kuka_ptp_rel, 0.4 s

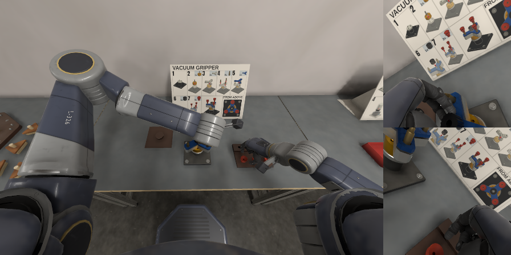R joints 97 75 -109 131 56 -51 18, 354 -246 65, 0 0 -100, 92 39 0, 27, tips 15 18 124, 15 76 126, 6 44 74, -10 40 66, -22 39 59. L joints 1 103 -102 107 67 -93 120, 403 -28 139, 0 1 -100, -97 -24 0, 23, tips 15 -27 124, 24 -65 125, 6 -65 124, -10 -41 62, -21 -40 56. Torso joints 555. Base. Head 0 52. Camera 107 -3 589, 61 0 -79, 0 -100 0

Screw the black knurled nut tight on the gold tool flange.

R: PTP_REL {A1 0.21, A2 -0.34, A3 -0.65, A4 -0.34, A5 -0.44, A6 0.42, A7 -0.32}
R: GRIP(26.7)
L: PTP_REL {A1 17.72, A2 0.65, A3 -0.05, A4 7.72, A5 -6.03, A6 31.48, A7 -40.12}
L: GRIP(8.0)
L: SET_thumb({thumb_x -1.3, thumb_y 3.3, thumb_z 2.0})
L: SET_index({index_x -0.2, index_y -1.1, index_z 0.2})
L: SET_middle({middle_x 0.3, middle_y -1.4, middle_z 0.9})
L: SET_ring({ring_x 0.1, ring_y -0.9, ring_z -4.0})
L: SET_little({little_x -0.7, little_y -0.9, little_z -2.7})
SET_torso({t1 2.9})
